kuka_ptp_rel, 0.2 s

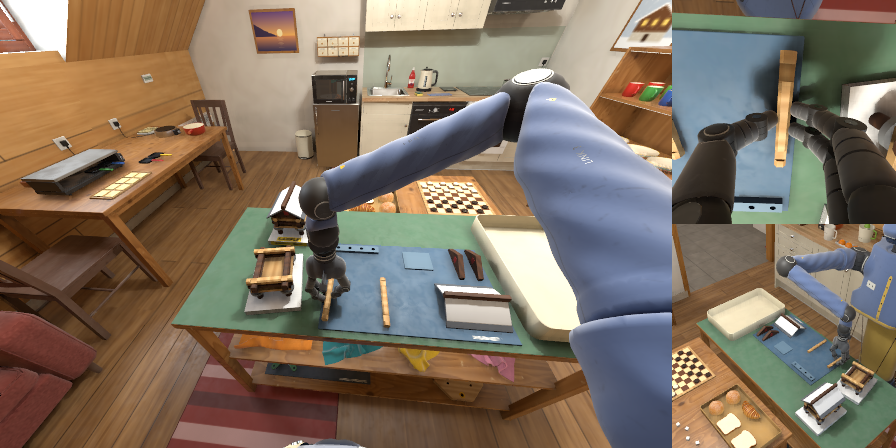R joints 103 14 -111 124 -70 1 112, 535 27 857, 0 0 -100, 7 100 0, 13, tips 0 -19 176, 15 17 178, -15 16 178. Torso joints 653. Base. Camera 142 -29 1480, 76 5 -65, 4 -100 -2

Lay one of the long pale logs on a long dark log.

PTP_REL {A1 1.05, A2 0.29, A3 1.04, A4 0.51, A5 -0.56, A6 1.38, A7 0.38}
GRIP(0.6)
